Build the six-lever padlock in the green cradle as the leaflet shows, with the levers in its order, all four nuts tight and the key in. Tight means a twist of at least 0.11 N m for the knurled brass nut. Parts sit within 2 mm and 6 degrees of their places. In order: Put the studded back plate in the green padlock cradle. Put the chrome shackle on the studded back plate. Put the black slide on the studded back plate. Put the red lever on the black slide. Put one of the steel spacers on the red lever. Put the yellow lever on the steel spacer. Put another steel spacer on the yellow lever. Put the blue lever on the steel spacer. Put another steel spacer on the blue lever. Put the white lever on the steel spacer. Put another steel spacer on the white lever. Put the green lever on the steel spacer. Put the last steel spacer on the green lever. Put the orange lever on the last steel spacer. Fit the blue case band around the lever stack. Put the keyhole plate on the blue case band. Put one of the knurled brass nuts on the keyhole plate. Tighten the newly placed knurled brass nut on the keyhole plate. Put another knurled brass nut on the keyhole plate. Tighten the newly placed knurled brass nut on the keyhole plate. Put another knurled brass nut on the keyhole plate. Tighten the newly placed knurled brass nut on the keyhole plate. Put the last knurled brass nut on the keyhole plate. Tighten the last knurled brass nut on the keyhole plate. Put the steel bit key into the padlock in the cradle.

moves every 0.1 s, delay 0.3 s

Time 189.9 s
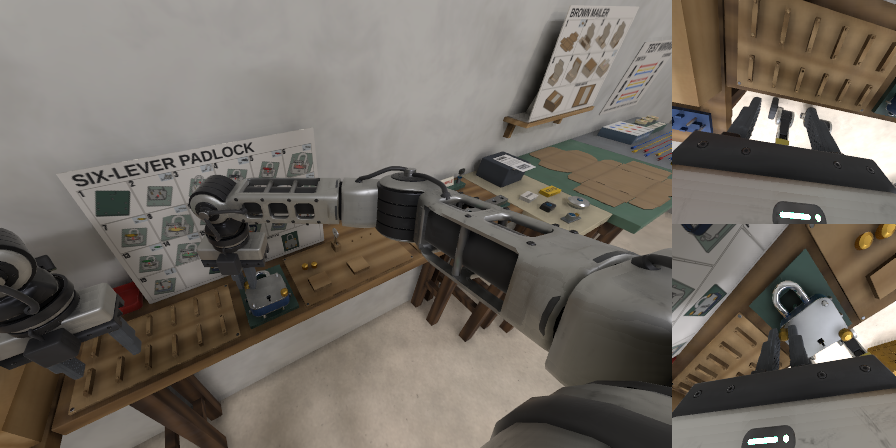C540 R453612330500600500599500489014e524553320 L413603289500600500588500548061e378526230

R499500500500559500500
R499500500500560501500
R499500501501560501500
R499500501500551500515
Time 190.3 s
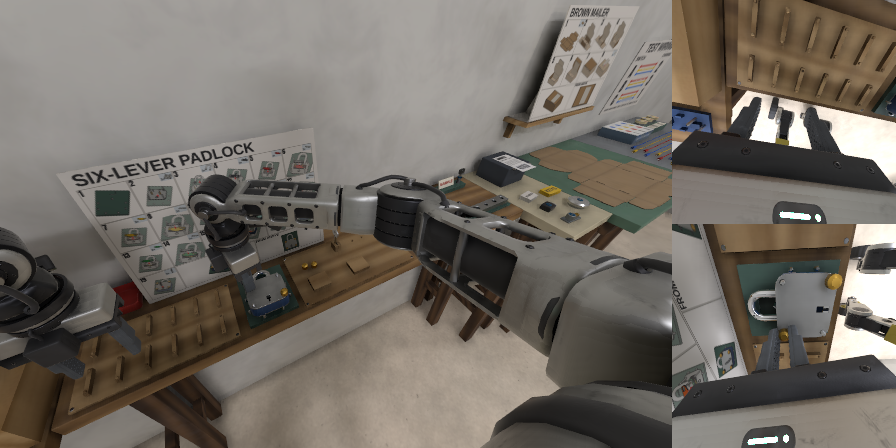C540 R453612330501600500554500416014e524556319 L413603289500600500588500548061e378526230

R499500501500510500506
R500500500500466500500e500499500
R500500500500445500500
R500500500500441500500
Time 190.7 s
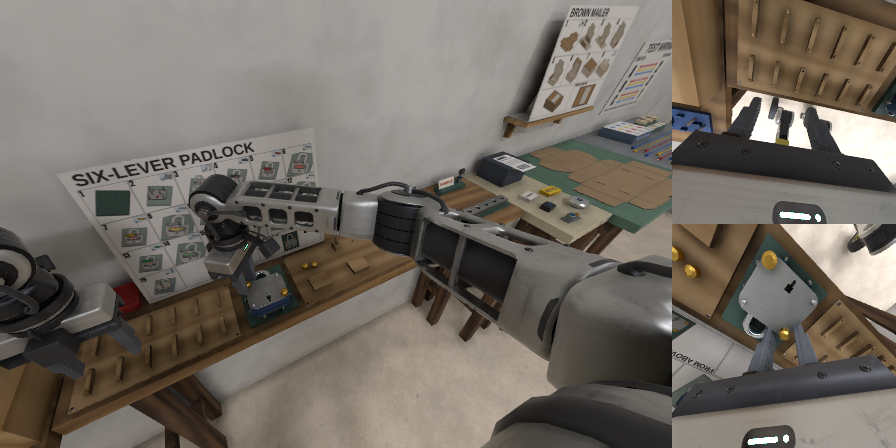C540 R453612330500600500482500402029e524559318 L413603289500600500588500548061e378526230

R500500500500440500500
R500500500500440500500
R500500500500441501500
R501500500500441500500
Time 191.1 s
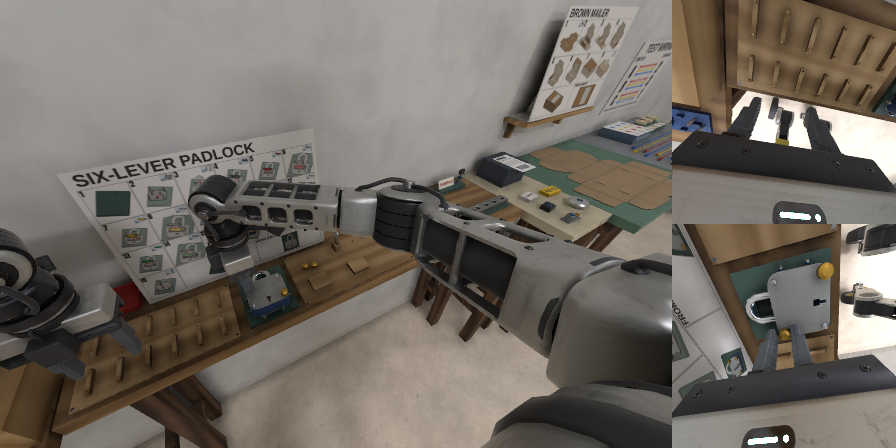C540 R453612330500600500558500419020e524557319 L413603289500600500588500548061e378527230

R500500500500441500500
R500500500500441500500
R500500500500441500500
R500500500500449500481
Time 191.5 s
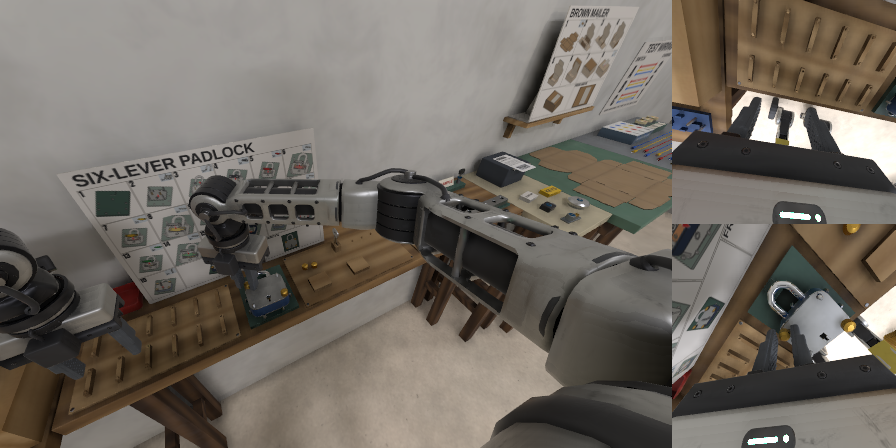C540 R453612330500600500600500495020e524554320 L413603289500600500588500548061e378527230

R500500500500490500500
R500500500500535500500e499507498
R500500500500556500500
R500500500500559500500
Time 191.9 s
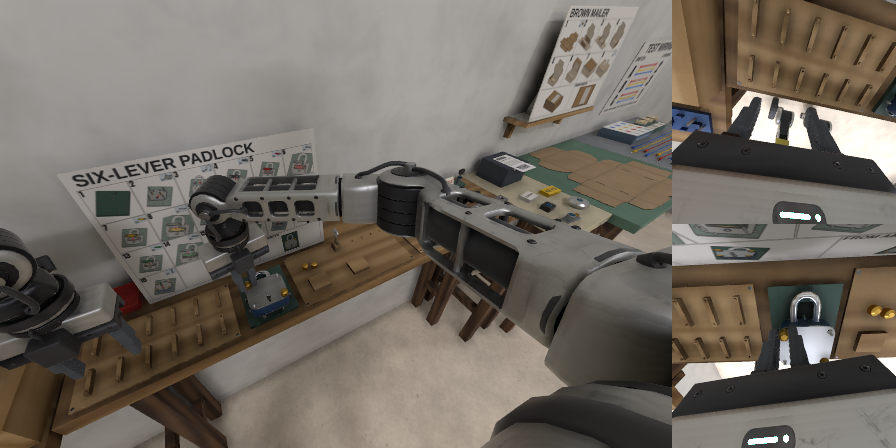C540 R453612330500600500576500565014e524551321 L413603289500600500588500548061e378527230

R500500500500560500500
R499500500500560500500
R499500500500560501500
R499500499500560501500
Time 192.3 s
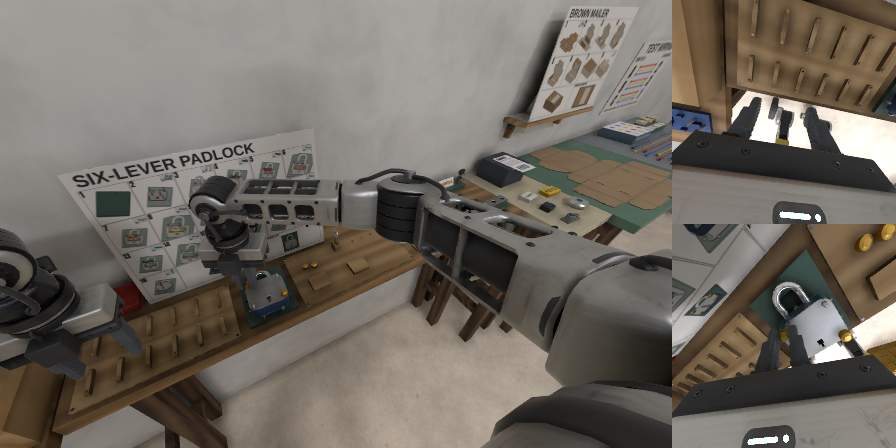C540 R453613330500600500600500490015e524554320 L413604289500600500588500548061e378527230

R499500500500560501500
R499500501500560500500e499508497
R499500501500560500500
R500500501500556500500
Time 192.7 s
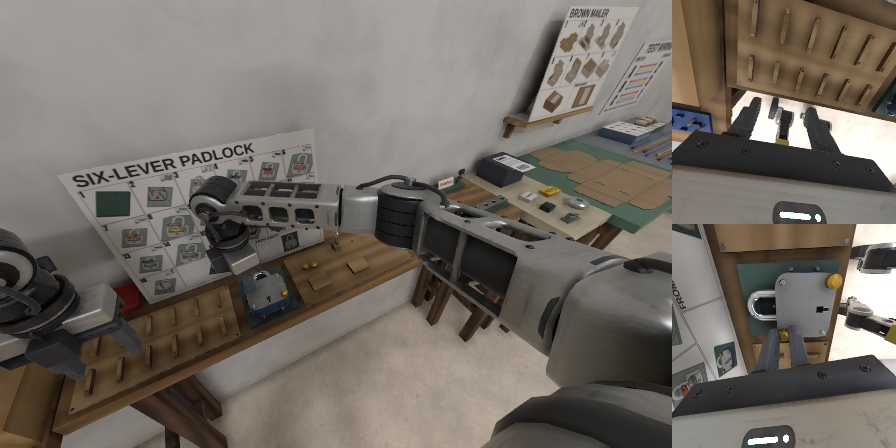C540 R453613330500600500554500416015e524556319 L413604289500600500588500548061e378527230

R500500501501535500500
hold
R500500501500502500500
hold
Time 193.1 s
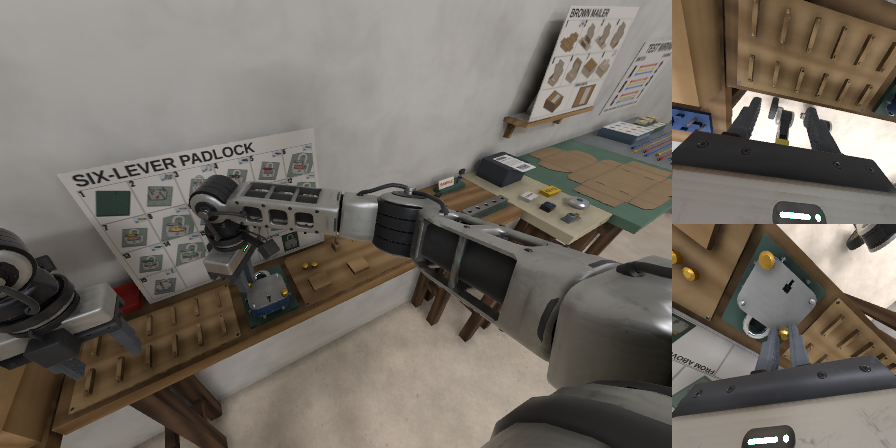C540 R453612330500600500475500403014e524559318 L414603289500600500588500548061e378527230

R500500500500500500514
R500500500500500500506
hold
hold
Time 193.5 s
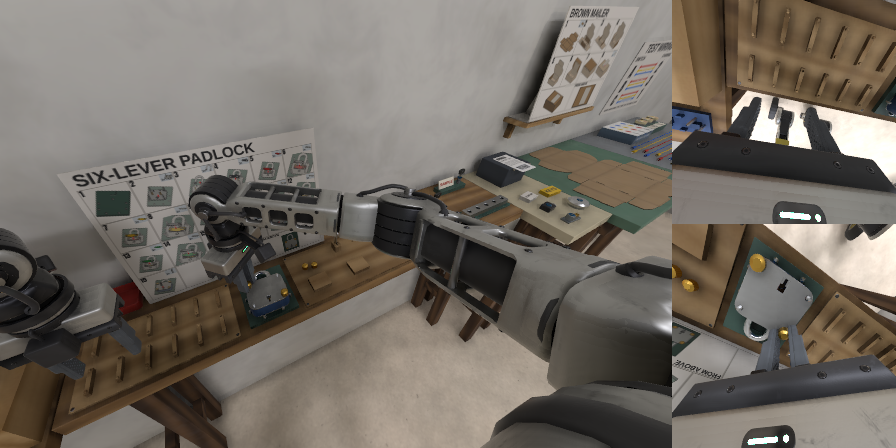C540 R453612330500600500470500404014e524560318 L413603289500600500588500548061e378527230

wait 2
R501493500
R502486502500498500500
R510487507500490500500
R519492513500480500500
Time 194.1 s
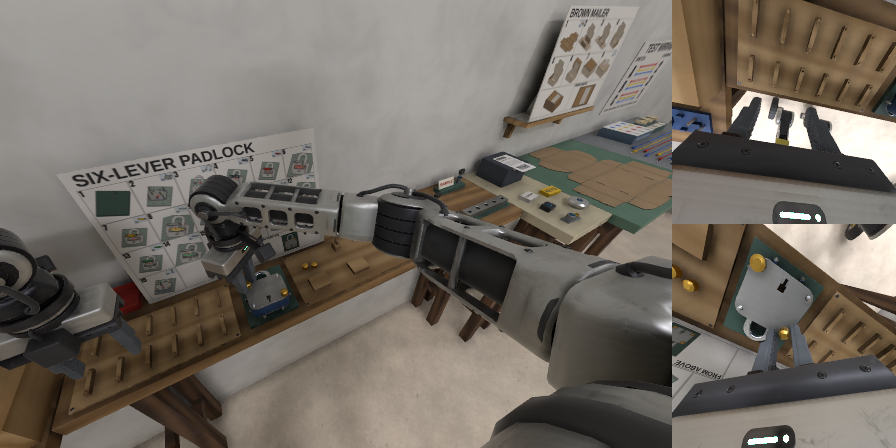C540 R453612330500600500470500404020e524560318 L413603289500600500588500548061e378527230

R529497520500469500500
R535501525500462500505
R538504527500459500500e533498507
R537507526500459500500e531500504
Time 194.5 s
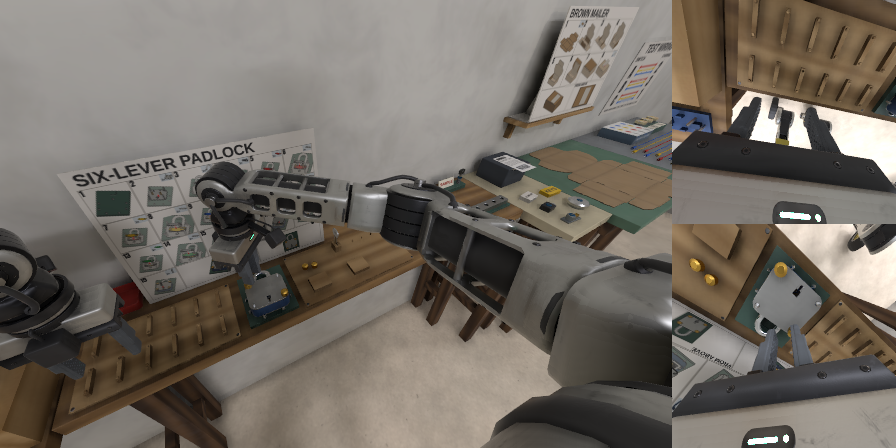C540 R457608333500600500486500401020e528557320 L413603289500600500588500548061e378527230

R533511523500463500500
R526514518500470500500
R517514511500482499500
R509512506500492499500
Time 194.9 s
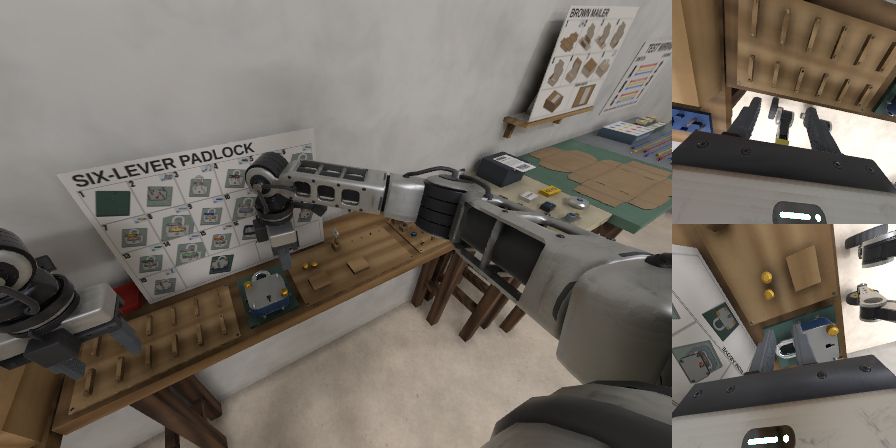C540 R473609344500600500544500410025e542556323 L413603289500600500588500548061e378527230

hold
R500502501
hold
hold
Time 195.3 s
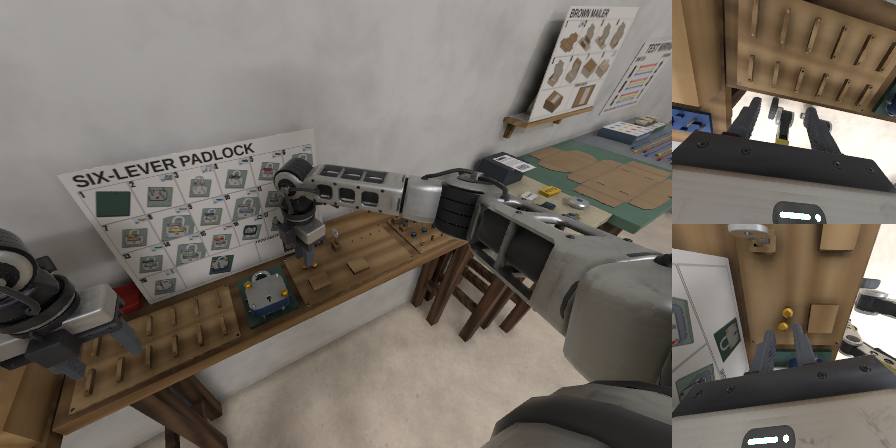C540 R481615350500600500569500427025e548557323 L413604289500600500588500548061e378527230

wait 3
R499505499
R498509499
R499511499
R500510500
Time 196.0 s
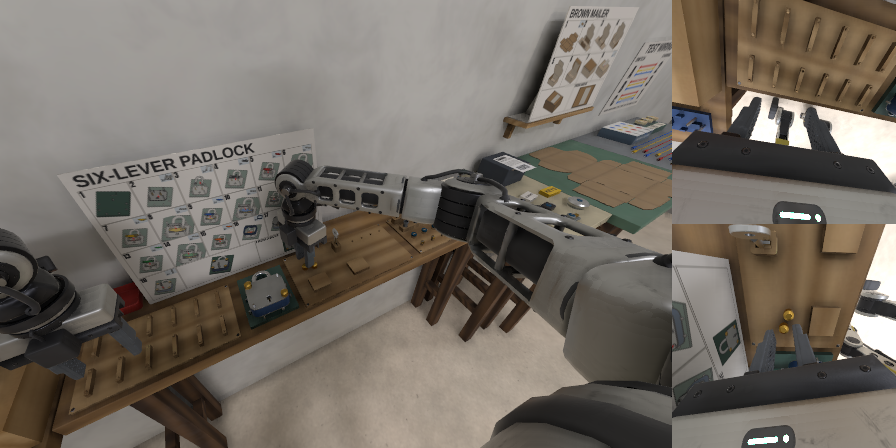C540 R481616350500600500569500427025e548557323 L413604289500600500588500548061e378527230

R500506500500500501500
R500502500
hold
R500500500500500500475
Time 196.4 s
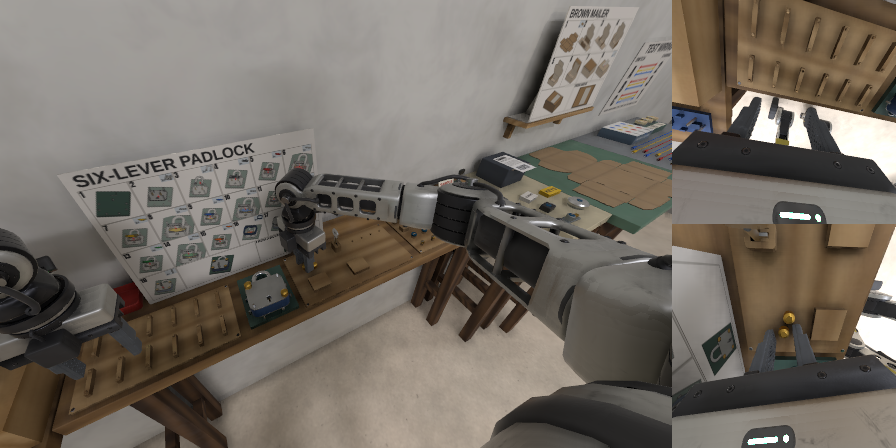C540 R481620350500600500569500427025e547559323 L413604289500600500588500548061e378527230

hold
hold
hold
hold
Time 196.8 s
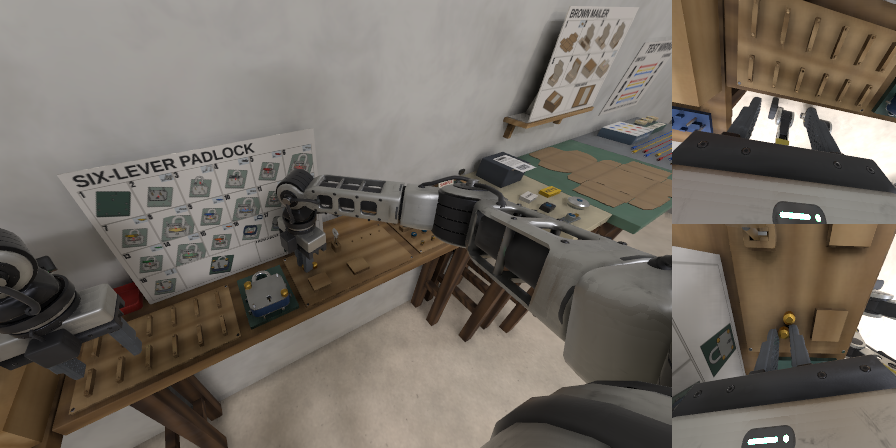C540 R481620350499600500569500427014e548559323 L413604289500600500588500548061e378527230

hold
R500493500
R500486499500499500500
R498484498500495500500
R496486497500488500500
R493487494500473500500
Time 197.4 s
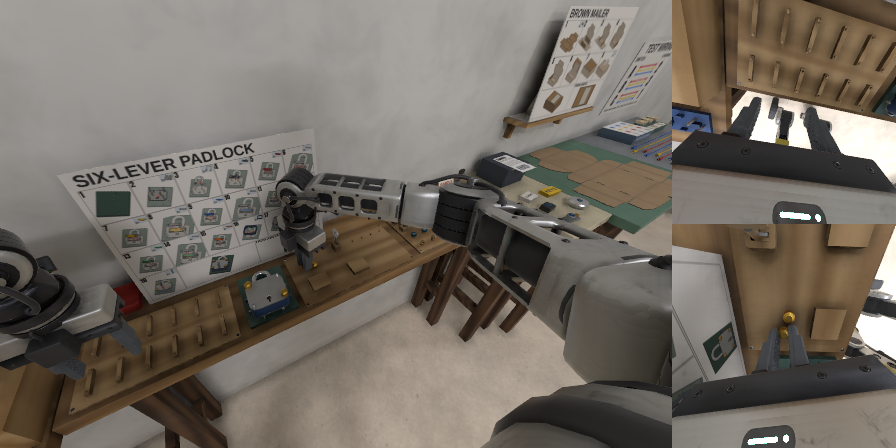C540 R481618350499600500569500427013e548559323 L413604289500600500588500548061e378527230

R491488491500460499500
R489490490500454499500
R488490490500452500500
R489491490500452500500
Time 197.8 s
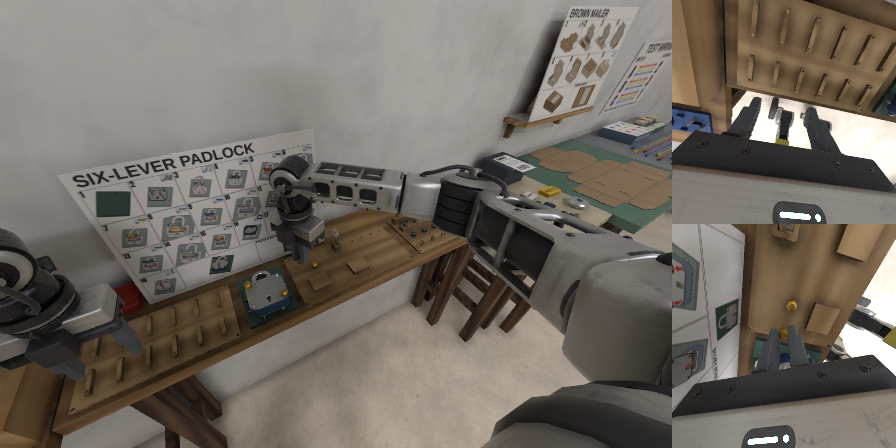C540 R478612348500600500587500451013e547555324 L413604289500600500588500548061e378527230

R489492490500453500500
R488495490500453500500
R488497490500452500500
R489499490500452500500
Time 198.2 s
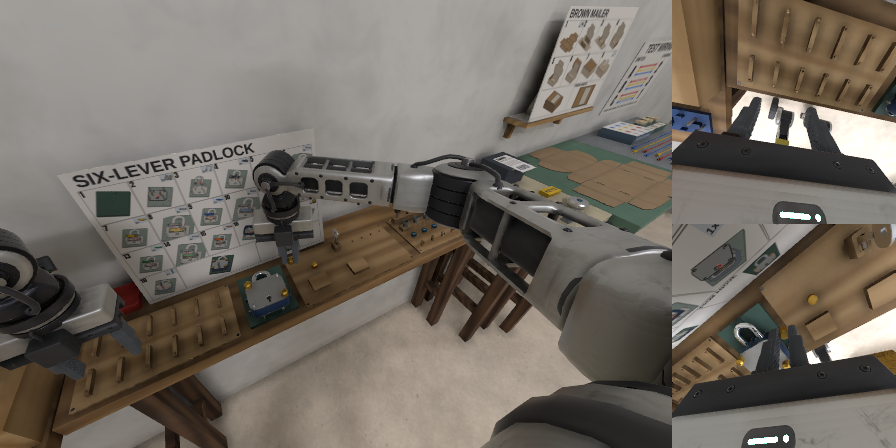C540 R474608343500600500598500521013e544552325 L413604289500600500588500548061e378527230

R490500491500455500500
R492503493500468500500
R495506496500483500500
R498506498500493500500
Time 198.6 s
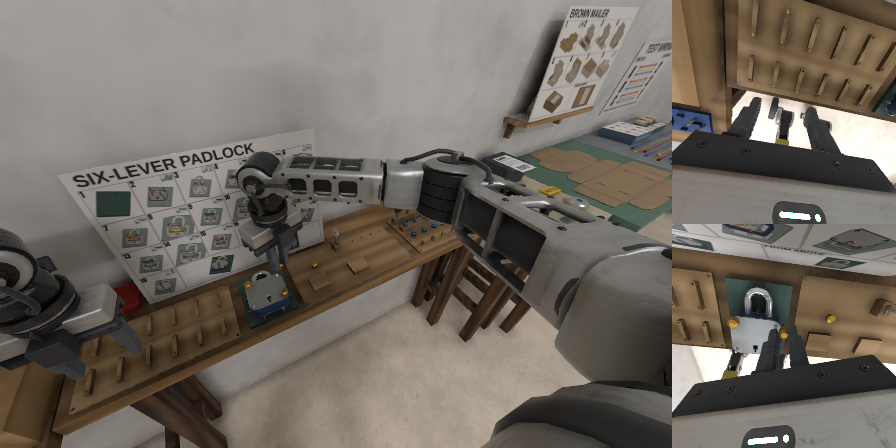C540 R469607339500600500560500580013e540549325 L413604289500600500588500548061e378527230

hold
hold
hold
hold
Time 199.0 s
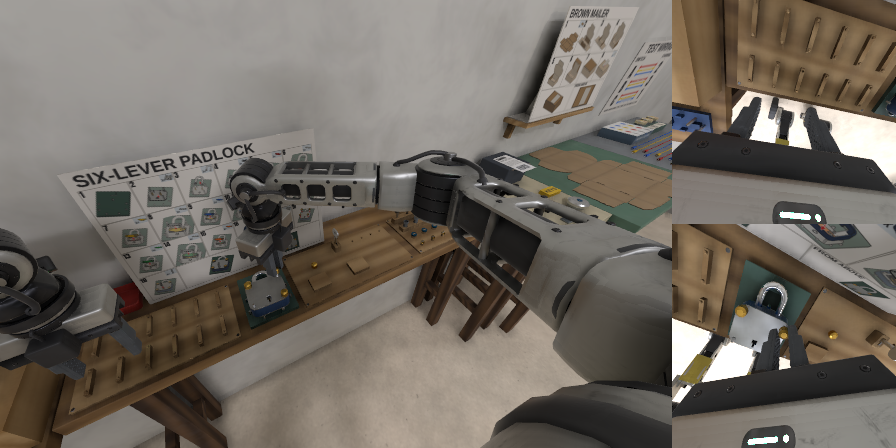C540 R467609337500600500539500592013e538550324 L413604289500600500588500548061e378527230

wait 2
R501502500
R501505500
R500506500
R500505500500504500500
R500504500500524500500
R500502500500547500500
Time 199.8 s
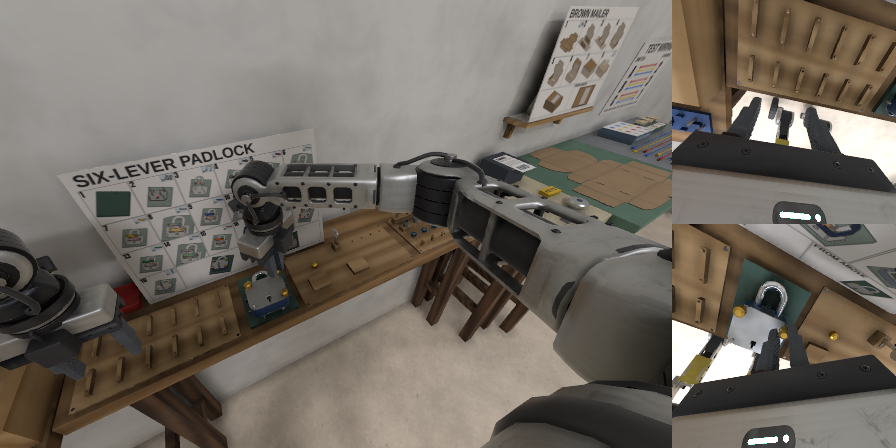C540 R467610337500600500539500592013e538550324 L413604289500600500588500548061e378527230

R500501500500557500500
R500501500500559500500e500509498
R500501500500559500500
R500501500500559500500
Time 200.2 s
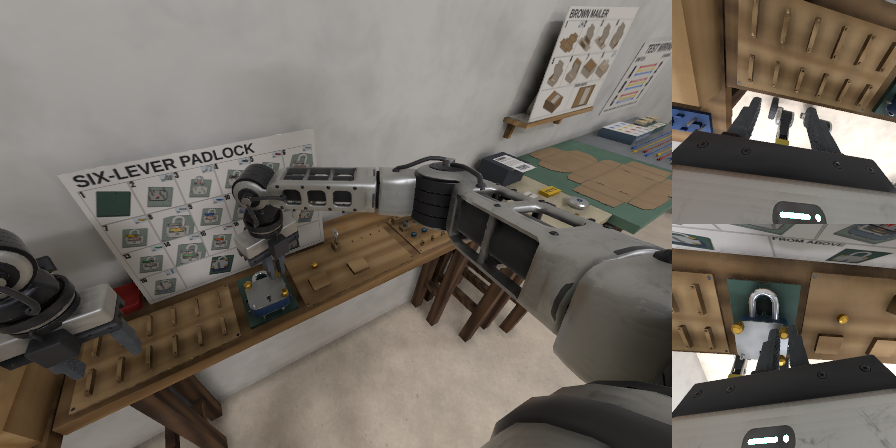C540 R467611337500600500577500564013e538551324 L413604289500600500588500548061e378527230

R500501500500559500500
R500501500500559500500
R500501500500559500500
R500501500500559500500
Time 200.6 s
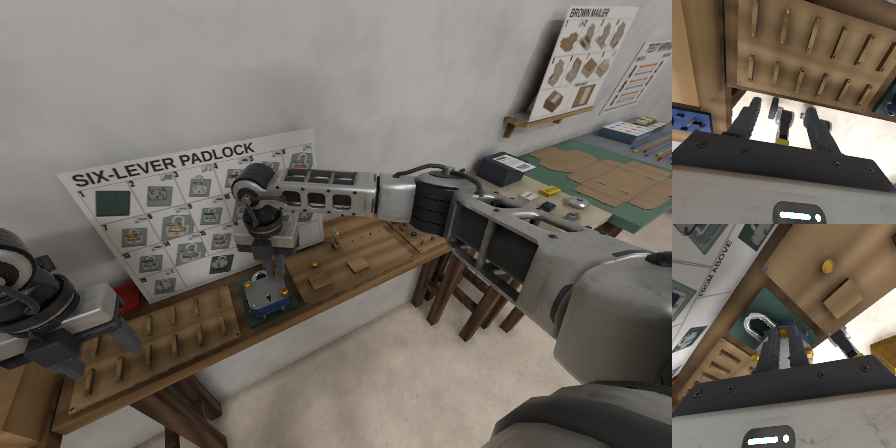C540 R467611337500600500598500480013e538554323 L413603289500600500588500548061e378527230

R500501501500559500500e499510496
R500501501500559500500
R500501501500559500500
R500501501500555500500
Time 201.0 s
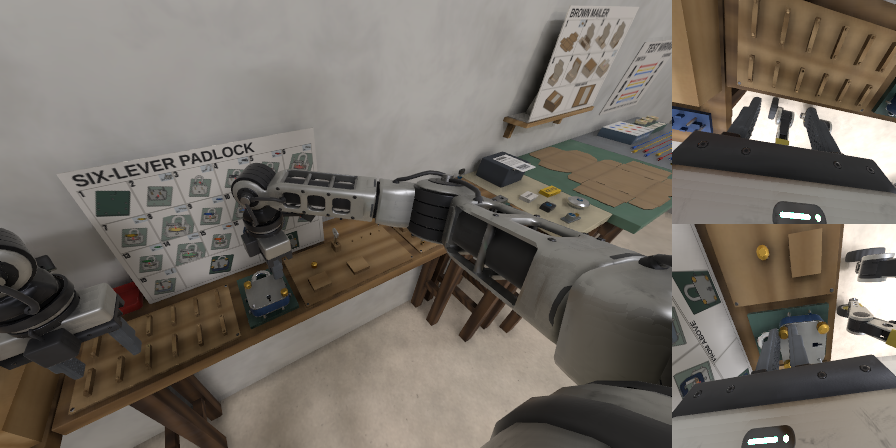C540 R467611337500600500546500411013e538557323 L413603289500600500588500548061e378527230

R500501501500535500500
hold
hold
hold
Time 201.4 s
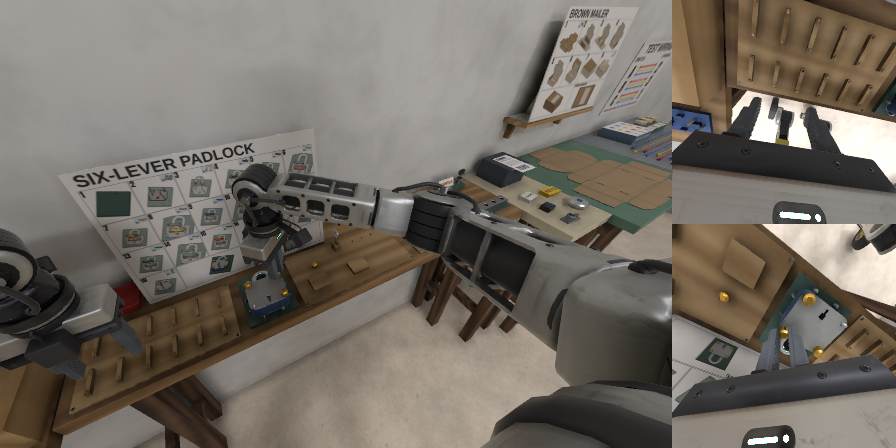C540 R467611337500600500466500406013e537561321 L413604289500600500588500548061e378527230

R500501500500475500514
R500501500500450500506
R500501500500441500500
R500500500500441501500
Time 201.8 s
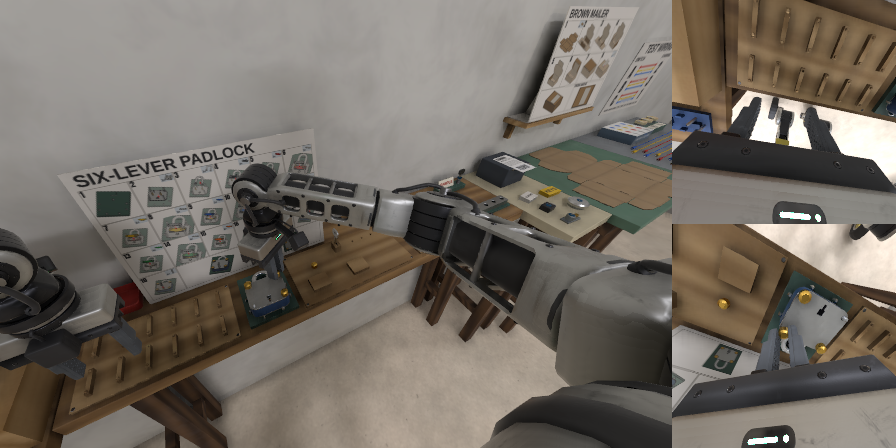C540 R467611337500600500466500406013e537561321 L413604289500600500588500548061e378527230

R500500500500440500500
R500500501500440500500e500495502
R500500500500441500500
R500501500500441500500
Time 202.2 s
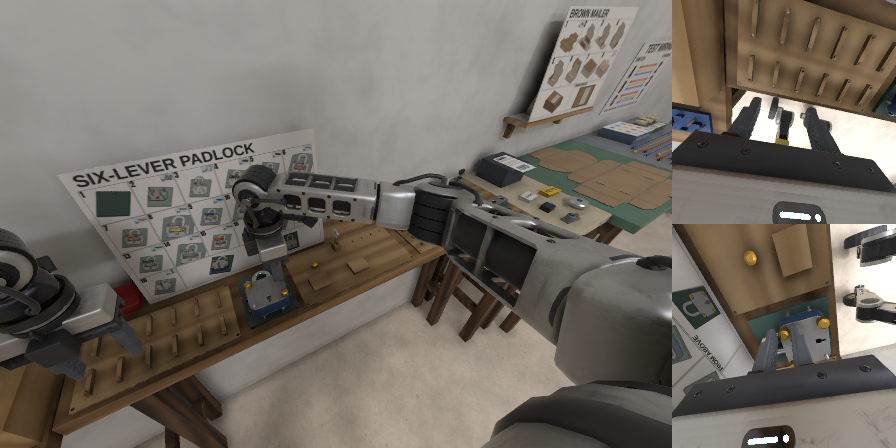C540 R467612337500600500551500414019e538558322 L413604289500600500588500548061e378527230

R500500500500441500500
R500500500500441500500
R500500500500441500500
R500500500500441500500
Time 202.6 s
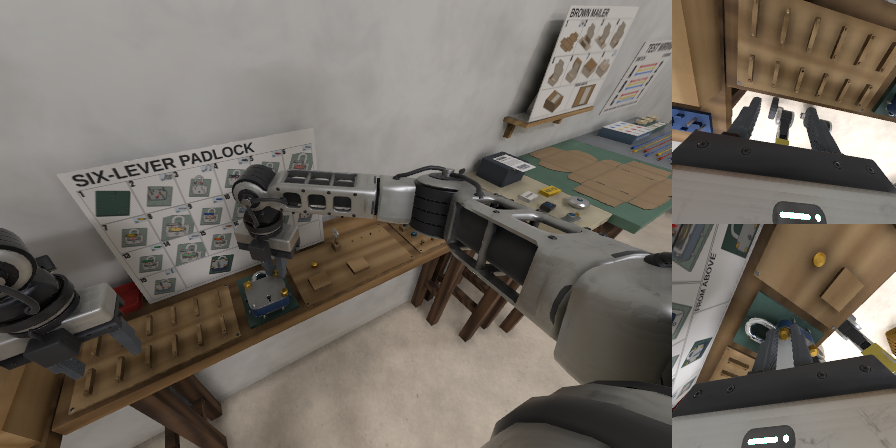C540 R467611337500600500599500487019e538555323 L413603289500600500588500548061e378527230

R500501500500440500500
R500500500500448500488
R500500500500491500500
R500500500500535499500
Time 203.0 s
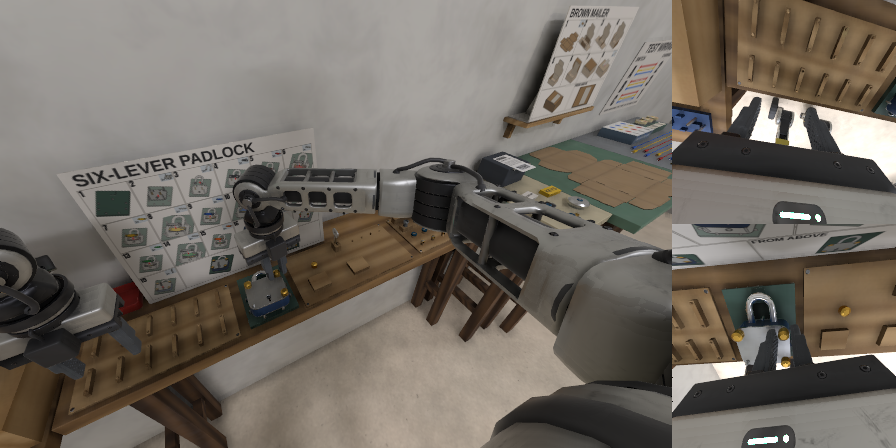C540 R467612337500600500572500569019e538552324 L413603289500600500588500548061e378527230

R500500500500555500500e499508498
R500500500500559500500
R500500500500560500500
R500500500500560500500
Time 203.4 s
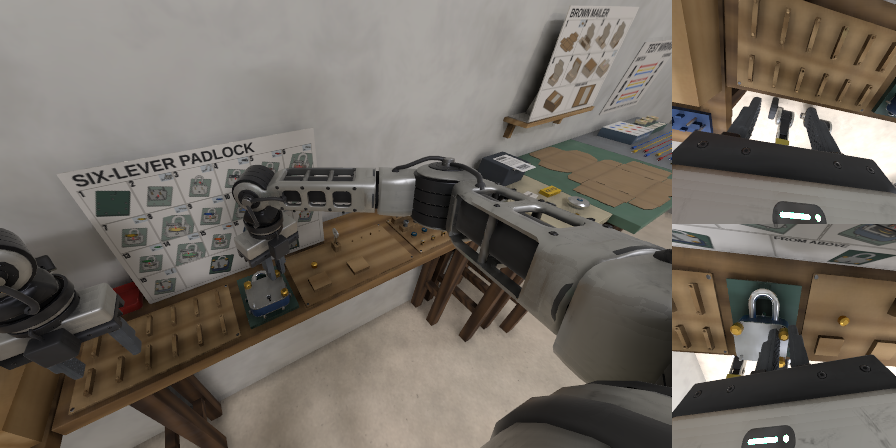C540 R467612337500600500576500565014e538551324 L413603289500600500588500548061e378527230

R500500500500559500500
R500500500500559500500
R500500500500559500500
R500500500500559500500
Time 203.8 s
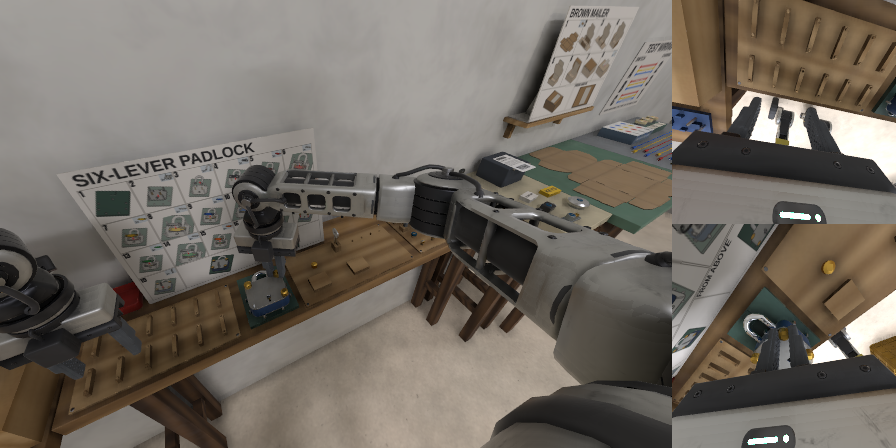C540 R467612337500600500598500481014e538555323 L413603289500600500588500548061e378527230

R500500500500560500500e500510496
R500500500500560500500
R500500500500559500500
R500500500500551500515
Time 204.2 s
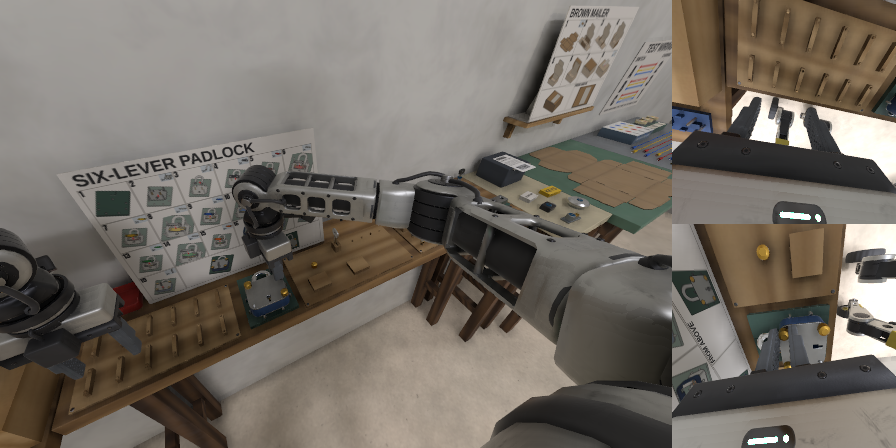C540 R467612337500600500547500412014e538557322 L413603289500600500588500548061e378527230

R500500500500510500506
R500501500500465500500
R500500500500444500500
R500500500500441500500
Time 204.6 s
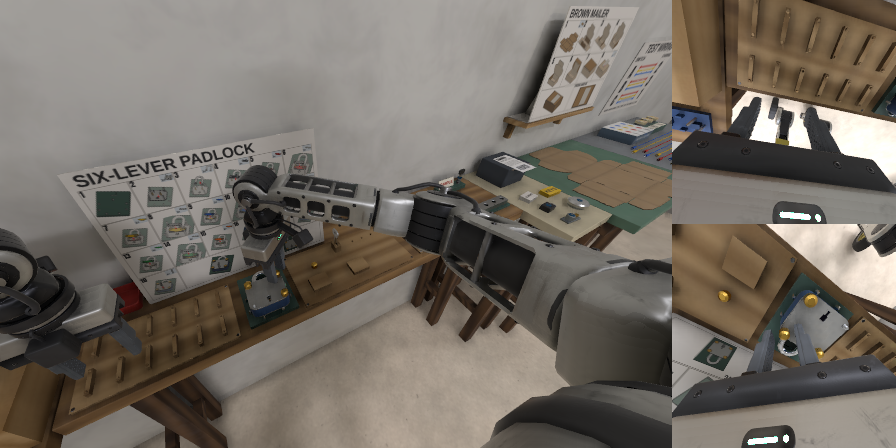C540 R467612337500600500473500404029e537561321 L413604289500600500588500548061e378527230

R500500500500441500500
R500500500500440500500
R500499500500440500500e501495502
R500500500500441500500
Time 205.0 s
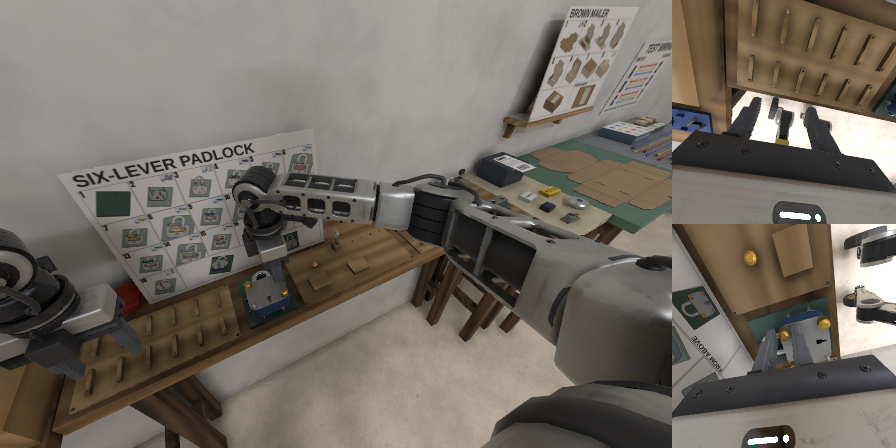C540 R467612337500600500551500414020e538558322 L413604289500600500588500548061e378527230

R500500500500441500500
R500500500500441500500
R500500500500441500500
R500500500500441500500
